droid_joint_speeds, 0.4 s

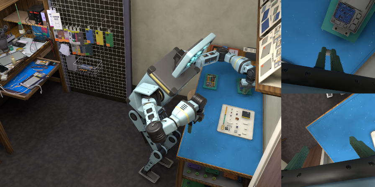R joints 131 51 -77 124 -70 104 -104, 389 -212 1057, 0 0 -100, 0 100 0, 110. L joints 116 73 -88 95 90 -95 -33, 474 482 913, -7 3 -100, 82 58 -5, 13. Torso joints 390. Base. Camera 850 -1358 2329, -47 60 -65, 79 61 0

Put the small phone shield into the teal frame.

[0.00, 0.00, 0.00, 0.00, 0.00, 0.00, 0.00, 0.00, -0.08, 0.30, 0.07, -0.11, -0.01, 0.16, -0.81, 0.90, 0.000, 0.000, 0.000, 0.000]
